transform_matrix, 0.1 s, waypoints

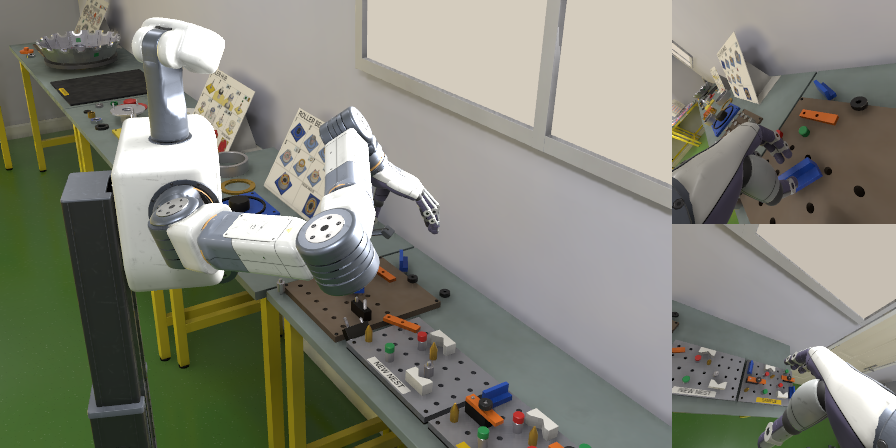R 460 -150 454, 0 0 -100, 100 0 0, 96, tips 15 -12 123, 21 106 124, 4 106 125, -13 107 122, -28 104 102. L 462 356 69, 1 5 -100, -16 -99 -5, 26, tips 15 -26 125, 24 -67 125, 6 -67 125, -10 -40 66, -21 -39 60. Base. Camera 133 -1459 1126, 14 88 -44, 99 -16 -1
right matrix: 0.001 1.000 0.000 0.460 1.000 -0.001 0.000 -0.150 0.000 0.000 -1.000 0.454; gripper: 0.096; thumb: 0.015 -0.012 0.123; index: 0.021 0.106 0.124; middle: 0.004 0.106 0.125; ring: -0.013 0.107 0.122; little: -0.028 0.104 0.102
left matrix: 0.988 -0.155 0.007 0.462 -0.155 -0.986 0.053 0.356 -0.001 -0.053 -0.999 0.069; gripper: 0.026; thumb: 0.015 -0.026 0.125; index: 0.024 -0.067 0.125; middle: 0.006 -0.067 0.125; ring: -0.010 -0.040 0.066; little: -0.021 -0.039 0.060
base: 0.000 0.000 0.000

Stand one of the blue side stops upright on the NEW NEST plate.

right matrix: 0.001 1.000 0.000 0.461 1.000 -0.001 0.000 -0.150 0.000 0.000 -1.000 0.454
left matrix: 0.987 -0.163 0.012 0.462 -0.163 -0.985 0.051 0.356 0.004 -0.052 -0.999 0.061; gripper: 0.021; thumb: 0.015 -0.030 0.124; index: 0.024 -0.065 0.125; middle: 0.006 -0.065 0.125
